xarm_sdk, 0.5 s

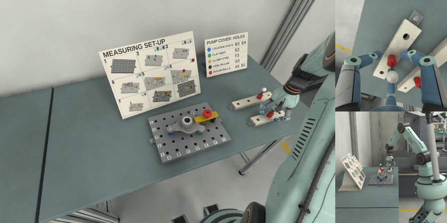R 325 -392 40, 0 0 -100, 100 1 0, 46, tips 0 -31 147, 27 16 146, -27 16 147. Base. Head -18 52. Camera 45 187 624, 59 -19 -79, -31 -95 0
arm.set_servo_cartesian([325.3, -392.4, 39.5, 179.9, 0.1, 90.6])
arm.set_gripper_position(278)
arm.move_thumb(0.0, -31.3, 146.6)
arm.move_index(27.0, 15.6, 146.4)
arm.move_middle(-26.9, 15.7, 146.7)
base.move(0.0, 0.0, 0.0)
head.move(-17.8, 52.0)

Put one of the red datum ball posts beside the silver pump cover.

arm.set_servo_cartesian([325.6, -392.2, 38.8, 179.8, 0.2, 90.6])
arm.set_gripper_position(216)
arm.move_thumb(0.0, -26.3, 146.6)
arm.move_index(23.0, 13.7, 146.4)
arm.move_middle(-21.9, 12.6, 146.7)
base.move(-0.2, 0.0, 0.0)
head.move(-17.7, 52.0)
